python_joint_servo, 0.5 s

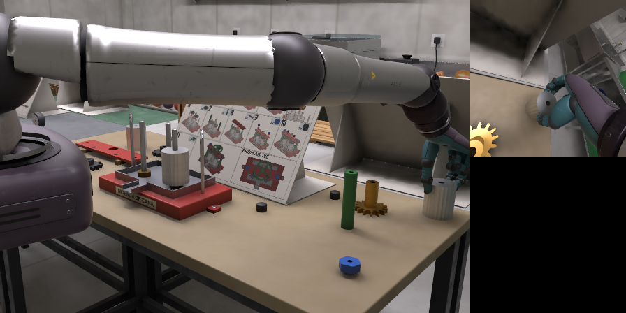R joints 21 93 79 30 -96 47 23, 848 -68 65, 0 0 -100, 99 -13 0, 50, tips 15 13 124, 24 77 125, 6 78 125, -9 41 57, -21 40 52. Torso joints 783. Base. Camera -14 -616 391, 53 80 -28, 83 -55 1
arm.servo_j([0.360, 1.618, 1.383, 0.524, -1.671, 0.820, 0.402])
arm.gripper.move(0.050)
arm.move_thumb(0.015, 0.013, 0.124)
arm.move_index(0.024, 0.077, 0.125)
arm.move_middle(0.006, 0.078, 0.125)
arm.move_ring(-0.009, 0.041, 0.057)
arm.move_little(-0.021, 0.040, 0.052)
torso.move(0.783)
base.move(0.000, 0.000, 0.000)

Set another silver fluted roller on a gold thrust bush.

arm.servo_j([0.490, 1.492, 1.407, 0.835, -1.735, 0.931, 0.573])
arm.gripper.move(0.035)
arm.move_thumb(0.016, 0.037, 0.120)
arm.move_index(0.023, 0.065, 0.123)
arm.move_middle(0.005, 0.065, 0.122)
arm.move_ring(-0.010, 0.041, 0.057)
arm.move_little(-0.021, 0.041, 0.051)
